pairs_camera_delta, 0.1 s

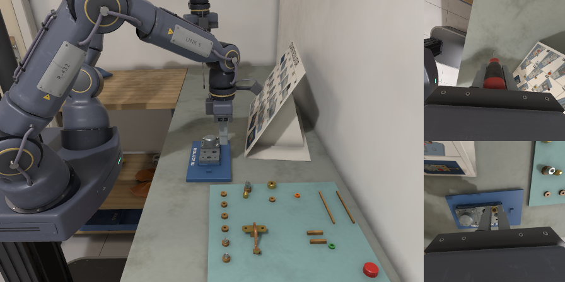R 33 -7 878, 4 88 47, -3 47 -88, 12. L -34 -321 1130, 4 88 47, 96 -16 21, 29. Base. Camera 1350, -4 -88 -47

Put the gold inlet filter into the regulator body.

R: position x=-24 y=+7 z=+36 rotation rx=+0.1 ry=-0.1 rz=+0.2 grip=-5 | L: position x=+0 y=+0 z=+0 grip=-28 | base forward=+0 left=+0 turn_left=+0.0
